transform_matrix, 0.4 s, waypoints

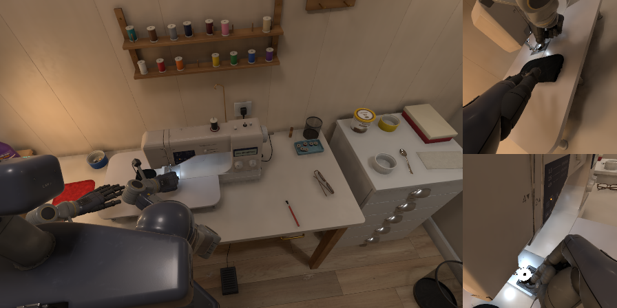R 498 -116 831, 59 12 -80, 20 -98 0, 0, tips 21 44 80, 18 45 124, 6 44 74, -10 40 66, -22 38 60. L 362 124 843, 15 -7 -99, -70 70 -16, 29, tips 56 -104 74, 27 -144 97, 4 -153 101, -18 -145 98, -40 -123 85. Base. Camera -173 -343 1749, 64 -5 -77, -12 -99 -4
right matrix: 0.780 0.198 0.594 0.498 0.159 -0.980 0.118 -0.116 0.606 0.003 -0.796 0.831; gripper: 0.000; thumb: 0.021 0.044 0.080; index: 0.018 0.045 0.124; middle: 0.006 0.044 0.074; ring: -0.010 0.040 0.066; little: -0.022 0.038 0.060
left matrix: -0.698 -0.701 0.148 0.362 -0.715 0.696 -0.072 0.124 -0.052 -0.156 -0.986 0.843; gripper: 0.029; thumb: 0.056 -0.104 0.074; index: 0.027 -0.144 0.097; middle: 0.004 -0.153 0.101; ring: -0.018 -0.145 0.098; little: -0.040 -0.123 0.085
base: 0.000 0.000 0.000

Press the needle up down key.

right matrix: 0.803 0.199 0.562 0.491 0.162 -0.980 0.116 -0.114 0.573 -0.002 -0.819 0.813; index: 0.013 0.065 0.128; ring: -0.010 0.040 0.067
left matrix: -0.698 -0.701 0.146 0.363 -0.715 0.696 -0.071 0.124 -0.052 -0.154 -0.987 0.842; index: 0.027 -0.143 0.098; little: -0.040 -0.122 0.085
